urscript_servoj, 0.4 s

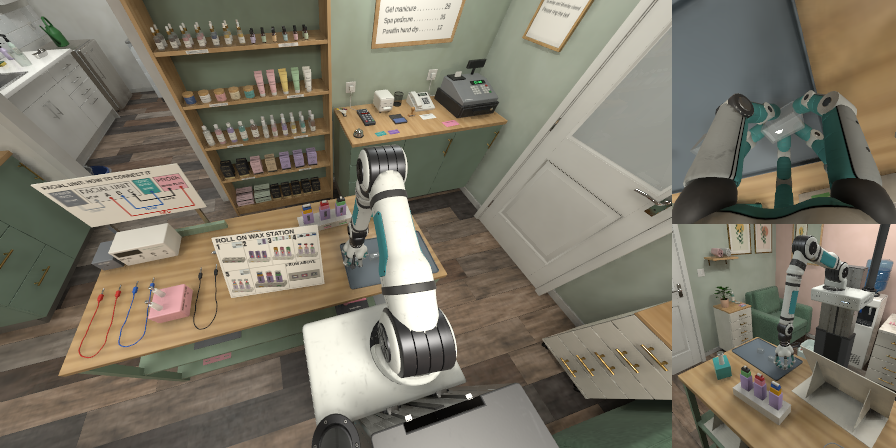R joints 6 61 109 0 10 -18, 501 -46 27, 0 0 -100, 98 21 0, 25, tips 0 -21 144, 28 -8 146, 11 16 144, -12 16 143, -29 -8 146. Torso joints 924. Base. Head -14 53. Camera 16 168 1002, 59 -15 -80, -25 -97 0
servoj([0.1052, 1.0585, 1.8957, 0.0011, 0.1819, -0.3195])
rq_move(215)
set_thumb([0.000, -0.021, 0.144])
set_index([0.028, -0.008, 0.146])
set_middle([0.011, 0.016, 0.144])
set_ring([-0.012, 0.016, 0.143])
set_little([-0.029, -0.008, 0.146])
set_torso([0.924])
set_base([0.000, 0.000, 0.0000])
set_head([-0.2490, 0.9202])

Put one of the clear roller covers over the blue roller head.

servoj([0.1057, 1.0495, 1.9026, 0.0011, 0.1838, -0.3199])
rq_move(239)
set_thumb([0.000, -0.018, 0.143])
set_index([0.017, -0.005, 0.141])
set_middle([0.009, 0.012, 0.141])
set_ring([-0.009, 0.013, 0.141])
set_little([-0.016, -0.005, 0.141])
set_base([0.000, 0.000, -0.0002])
